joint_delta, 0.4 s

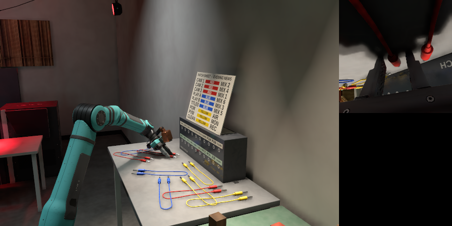R joints -59 26 87 -49 76 110, 626 618 16, 61 -41 -68, 56 83 0, 32. Camera 390 -941 604, 15 97 -20, 99 -15 -1

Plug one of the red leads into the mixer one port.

R500501500500500500468
